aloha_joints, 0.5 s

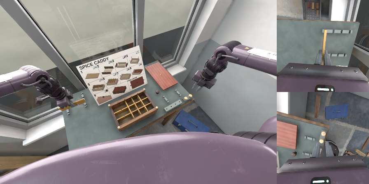R joints 104 74 -123 95 -71 3 -20, 434 -440 151, 0 0 -100, -77 -64 0, 17. L joints 96 62 -122 95 -63 0 49, 460 366 109, 1 1 -100, 96 29 1, 5. Torso joints 836. Base. Camera 124 -10 712, 52 -8 -85, -15 -99 0
[1.682, 1.078, -2.134, 1.654, -1.098, 0.004, 0.860, 0.05, 1.819, 1.292, -2.143, 1.656, -1.231, 0.044, -0.346, 0.16, 0.836, 0.000, 0.000, 0.000]

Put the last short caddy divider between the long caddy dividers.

[1.765, 0.937, -2.113, 1.938, -1.171, -0.038, 0.700, 0.00, 1.827, 1.293, -2.140, 1.658, -1.242, 0.045, -0.346, 0.16, 0.832, 0.000, 0.000, 0.000]
